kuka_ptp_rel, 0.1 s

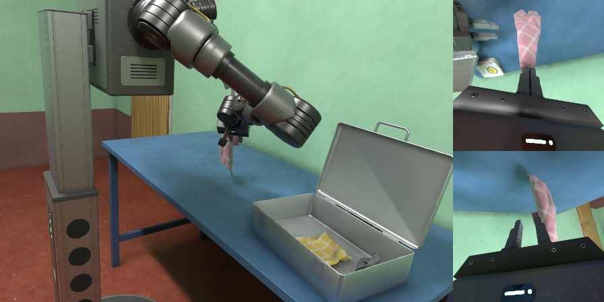R joints 51 34 -87 124 -21 -55 79, 460 -28 215, 54 55 -64, -71 71 0, 26. L joints 113 20 -103 129 -71 -12 169, 482 95 396, 40 -16 -91, 49 87 6, 2. Torso joints 880. Base. Camera -268 -1038 541, 54 79 -29, 84 -54 8

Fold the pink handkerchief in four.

L: GRIP(0.0)
